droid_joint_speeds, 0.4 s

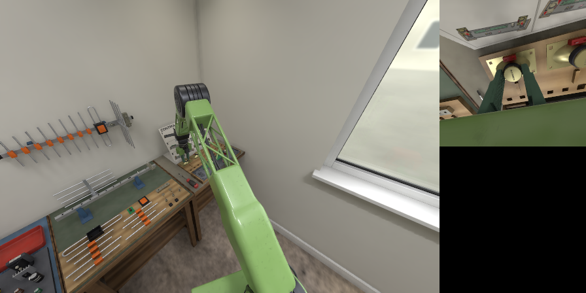R joints -11 53 87 0 40 -22, 956 175 19, 0 0 -100, 55 -84 0, 34. Torso joints 615. Base. Camera 25 170 760, 79 -23 -56, -28 -96 0

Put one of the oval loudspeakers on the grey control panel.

[0.00, -0.02, 0.00, 0.00, 0.03, 0.00, 1.00, 0.000, 0.000, 0.000, 0.000]
